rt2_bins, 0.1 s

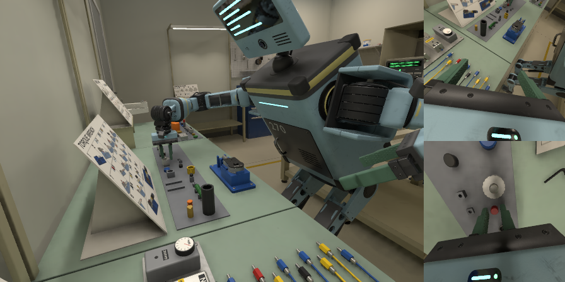R 530 -313 20, 0 -1 -100, 100 -1 0, 26. L 274 405 195, 34 -75 -58, -91 -41 0, 110. Base. Camera 631 651 368, -31 -91 -28, -94 34 -6

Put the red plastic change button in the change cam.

0 128 128 128 128 128 128 195 128 128 128 128 128 128 0 128 128 128
